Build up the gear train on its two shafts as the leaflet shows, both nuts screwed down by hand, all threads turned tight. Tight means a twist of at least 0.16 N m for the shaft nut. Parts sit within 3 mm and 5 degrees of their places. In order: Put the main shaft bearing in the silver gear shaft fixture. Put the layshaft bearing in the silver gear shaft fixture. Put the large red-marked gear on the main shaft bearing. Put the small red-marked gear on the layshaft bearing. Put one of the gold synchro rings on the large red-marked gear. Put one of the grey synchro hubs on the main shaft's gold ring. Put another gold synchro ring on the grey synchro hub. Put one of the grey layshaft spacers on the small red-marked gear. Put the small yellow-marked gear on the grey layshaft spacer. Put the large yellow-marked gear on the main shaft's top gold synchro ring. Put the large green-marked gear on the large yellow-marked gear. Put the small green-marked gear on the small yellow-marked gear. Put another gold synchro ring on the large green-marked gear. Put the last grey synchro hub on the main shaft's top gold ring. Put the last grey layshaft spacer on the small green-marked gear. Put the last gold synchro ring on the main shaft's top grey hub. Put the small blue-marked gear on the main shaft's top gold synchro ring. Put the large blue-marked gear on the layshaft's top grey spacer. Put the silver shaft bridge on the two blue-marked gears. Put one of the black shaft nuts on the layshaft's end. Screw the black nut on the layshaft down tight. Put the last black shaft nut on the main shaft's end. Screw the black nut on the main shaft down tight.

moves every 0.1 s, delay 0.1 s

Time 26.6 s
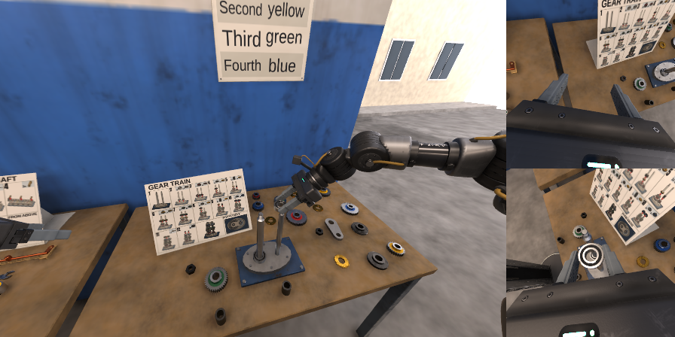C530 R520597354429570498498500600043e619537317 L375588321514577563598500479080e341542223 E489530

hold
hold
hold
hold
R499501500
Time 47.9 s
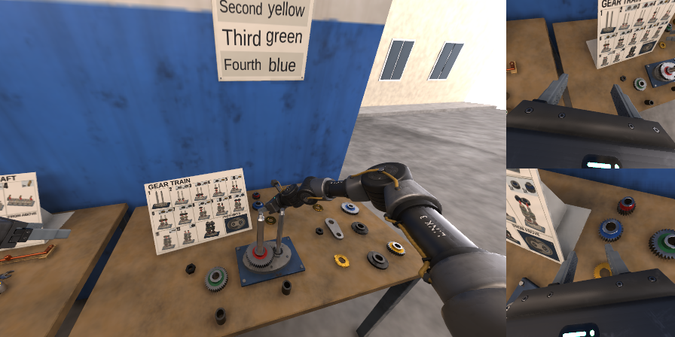C530 R511651408445571545563500577052e584567337 L375588321514577563598500479080e341542223 E489530

R499509500
hold
hold
hold
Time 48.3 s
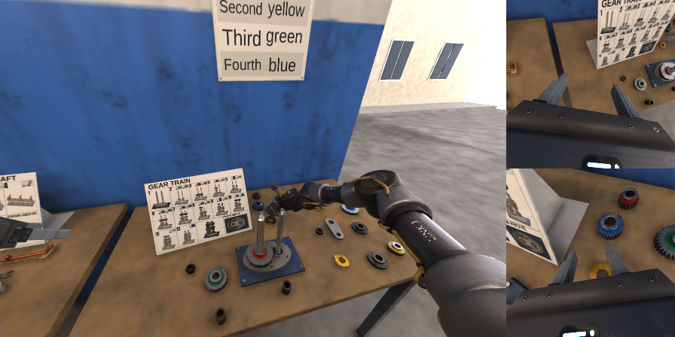C530 R511656409445571544562500578052e582572337 L375588321514577563598500479080e341542223 E489530

hold
hold
R500500501
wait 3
B504500500
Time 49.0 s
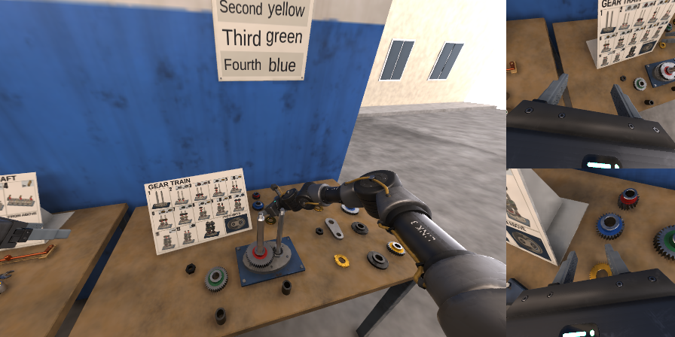C530 R511656410445571544563500578052e582572337 L375588321514577563598500479080e341542223 E489530

B515500500
B530500500
B543500500
B553500500
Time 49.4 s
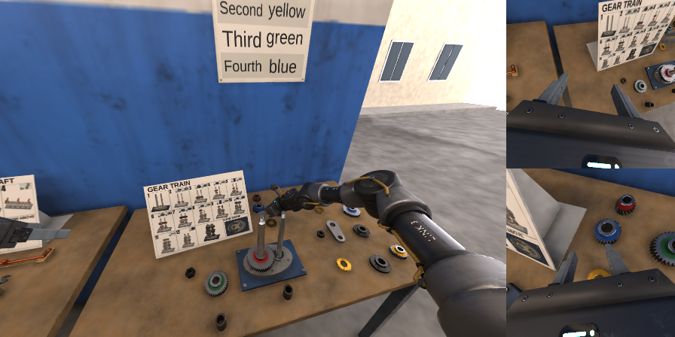C530 R511655410445570545563499578052e582572339 L375587322514576563598500479080e341542225 E489530

B557500500
B556500500
B553500500
R500499499 B544500500
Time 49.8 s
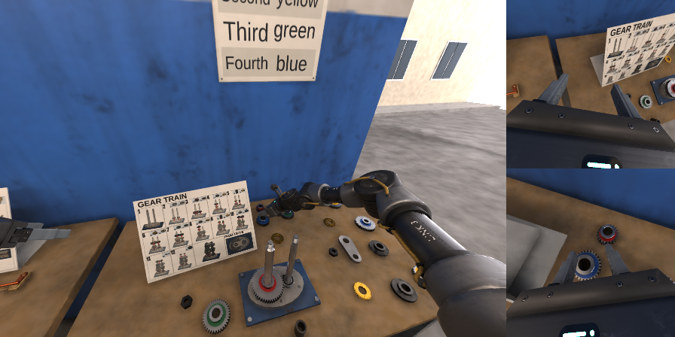C530 R511656409445571544563500578052e582572337 L375588321514577563598500479080e341542222 E489530

B533500500
B518500500
hold
hold
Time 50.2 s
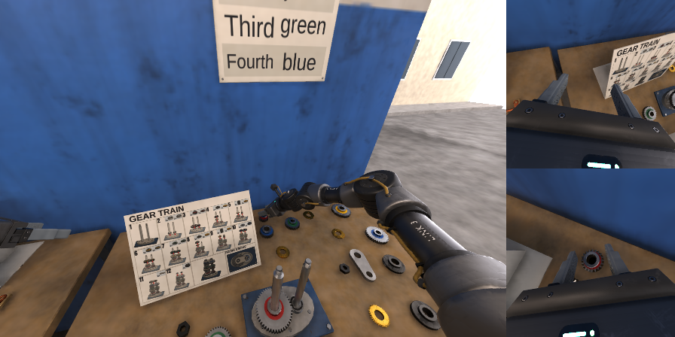C530 R511657409445571544562500578052e582572336 L375588321514577562598500479080e341542221 E489530

hold
hold
hold
hold
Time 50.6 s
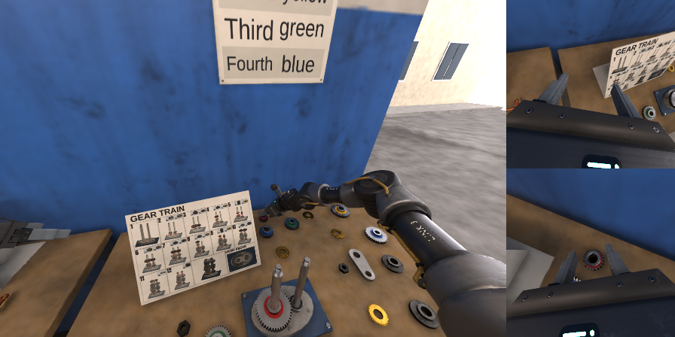C530 R511656410445571544563500578052e582572338 L375587321514577563598500479080e341542223 E489530

hold
hold
R500506498
R500513497
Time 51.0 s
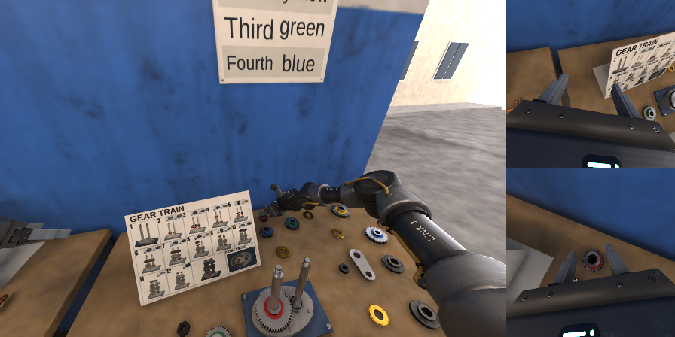C530 R511656410445571544563500578052e582572338 L375587321514577563598500479080e341542223 E489530

R500514497
R500509498
R500506499
R500505500
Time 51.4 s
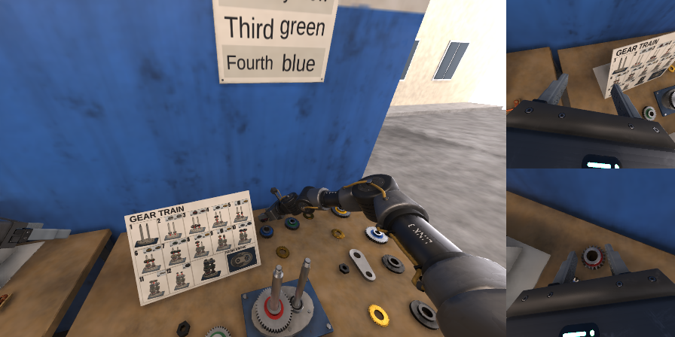C530 R511661408445571544562500578052e581575337 L375588321514577563598500479080e341542223 E489530

R500505500
R499503500
hold
R500500500
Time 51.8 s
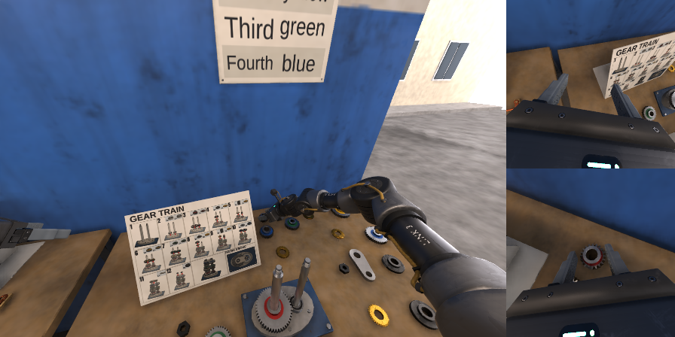C530 R511663408445571544562500578052e581576337 L375588321514577563598500479080e341542223 E489530

R500500500500500500460
hold
R500500500
hold
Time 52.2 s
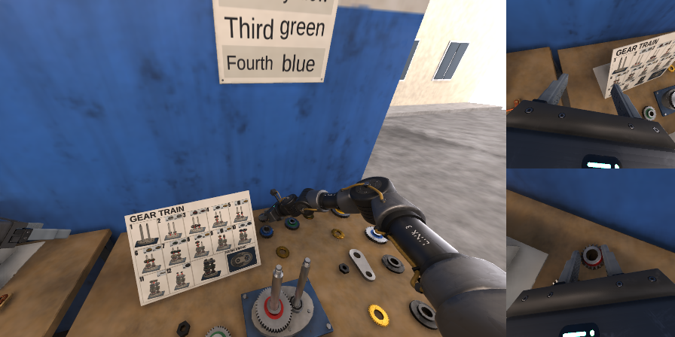C530 R511663409445571544563500578033e581576337 L375588321514577563598500479080e341542223 E489530

hold
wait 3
R502487494500498500500
R503473488500496500500
R505462478500492501500e531475495
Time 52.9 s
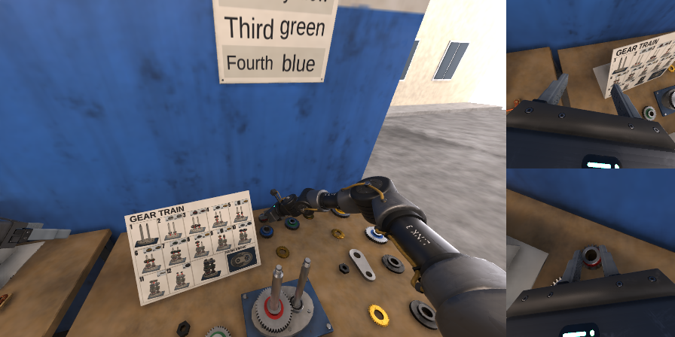C530 R511661407445571544562500579032e582575337 L375588321514577563598500479080e341542222 E489530

R506460467500488501500
R508459461500486500500
R507461459500485500500
R506464458500484500500
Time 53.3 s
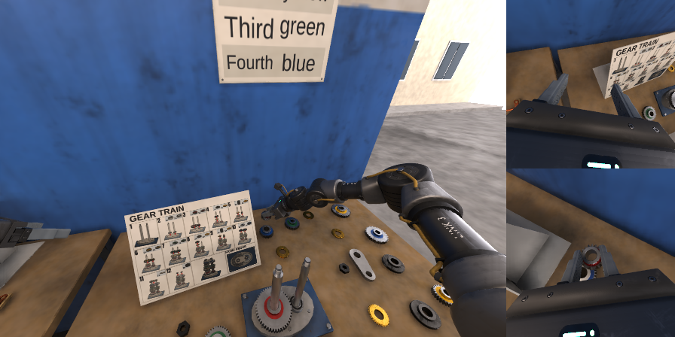C530 R513645395439571536550499587032e595563334 L375587321514577563598500479080e341542223 E489530

R505463458500483500500
R505462459499482501500
R505460458499481501500
R506461459500482500500e520479485
